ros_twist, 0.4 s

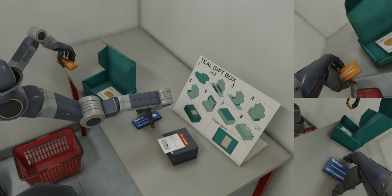R 604 -188 824, 0 0 -100, 9 100 0, 96, tips 15 -11 123, 21 105 124, 4 105 125, -13 106 122, -28 102 104. L 473 310 933, 0 0 -100, -99 -15 0, 39, tips 15 -17 125, 20 -72 125, 4 -72 125, -12 -71 122, -28 -68 109. Base. Camera 21 -927 1774, 47 59 -66, 78 -63 0

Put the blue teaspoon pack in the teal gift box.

right_twist: {linear: {x: -0.001, y: 0.000, z: -0.019}, angular: {x: 0.00, y: 0.00, z: 0.00}}
right_gripper: {position: 0.096}
right_thumb: {thumb_x: 0.000, thumb_y: 0.000, thumb_z: 0.000}
right_index: {index_x: 0.000, index_y: 0.000, index_z: 0.000}
right_middle: {middle_x: 0.000, middle_y: 0.000, middle_z: 0.000}
right_ring: {ring_x: 0.000, ring_y: 0.000, ring_z: 0.000}
right_little: {little_x: 0.000, little_y: 0.000, little_z: 0.000}
left_twist: {linear: {x: 0.000, y: 0.000, z: 0.000}, angular: {x: 0.00, y: 0.00, z: 0.00}}
left_gripper: {position: 0.024}
left_thumb: {thumb_x: 0.000, thumb_y: 0.000, thumb_z: 0.000}
left_index: {index_x: 0.000, index_y: 0.000, index_z: 0.000}
left_middle: {middle_x: 0.000, middle_y: 0.000, middle_z: 0.000}
left_ring: {ring_x: 0.000, ring_y: 0.000, ring_z: 0.000}
left_little: {little_x: 0.000, little_y: 0.000, little_z: 0.000}
cmd_vel: {linear: {x: 0.000, y: 0.000}, angular: {z: 0.000}}
